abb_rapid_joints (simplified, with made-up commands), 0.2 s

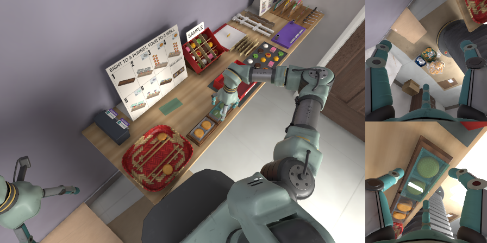R joints 104 73 -122 103 -115 86 -6, 415 -461 52, -2 -1 -100, -98 -17 3, 101, tips 0 -58 147, 51 29 146, -51 29 147. L joints 121 61 -96 120 -111 126 -74, 378 303 294, 0 0 -100, 0 -100 0, 142, tips 0 82 147, 71 -41 147, -71 -41 147. Torso joints 298. Base. Camera 109 100 873, 38 -37 -85, -63 -77 5
T_ROB_R: MoveAbsJ [103.6,72.8,-121.9,102.8,-115.3,85.5,-5.7], v10, fine, tool0;
T_ROB_R: g_MoveTo 101.0;
T_ROB_R: Set_thumb [0.0,-58.4,146.8];
T_ROB_R: Set_index [50.6,29.4,146.4];
T_ROB_R: Set_middle [-50.8,29.2,146.6];
T_ROB_L: MoveAbsJ [120.7,61.4,-95.7,119.8,-111.1,126.0,-74.5], v10, fine, tool0;
T_ROB_L: g_MoveTo 142.1;
T_ROB_L: Set_thumb [0.0,82.0,146.6];
T_ROB_L: Set_index [71.1,-41.0,146.5];
T_ROB_L: Set_middle [-71.1,-41.0,146.5];
Set_torso [298.4];
Set_base [0.0,0.0,0.0];

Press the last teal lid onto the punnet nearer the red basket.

T_ROB_R: MoveAbsJ [106.6,73.2,-121.4,103.6,-115.5,89.5,-7.2], v80, fine, tool0;
T_ROB_R: g_MoveTo 100.4;
T_ROB_R: Set_thumb [0.0,-58.9,146.8];
T_ROB_R: Set_index [50.5,29.3,146.5];
T_ROB_R: Set_middle [-50.7,29.4,146.7];
Set_base [0.0,-0.1,0.0];
